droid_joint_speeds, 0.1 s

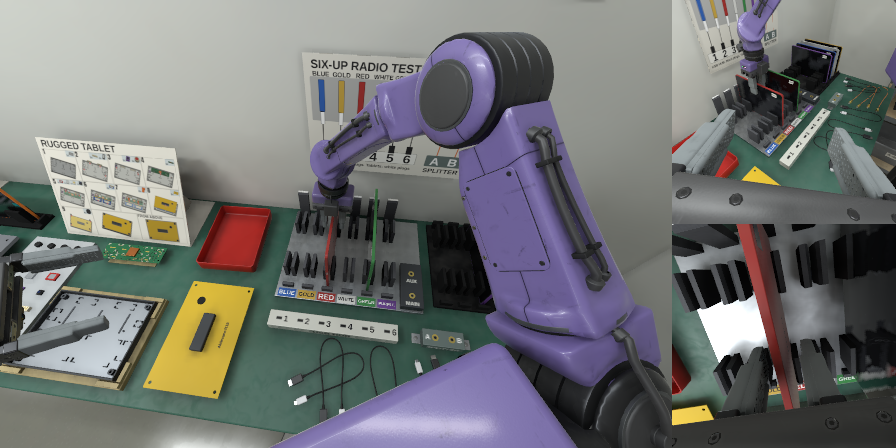R joints 131 0 10 92 -1 -47 -122, 541 -184 955, 1 -1 -100, -48 -87 0, 34. L joints 158 111 35 127 -18 -81 135, 384 221 1185, 13 -93 -33, -98 -7 -17, 94. Torso joints 818. Base. Head -21 52. Camera 120 -27 1526, 57 -22 -79, -36 -93 0

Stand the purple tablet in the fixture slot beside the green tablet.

[0.14, 0.02, 0.02, 0.04, 0.04, -0.12, 0.03, 0.64, 0.00, 0.00, 0.00, 0.00, 0.00, 0.00, 0.00, 0.00, 0.000, 0.000, 0.000, 0.00, 0.00, 0.00]
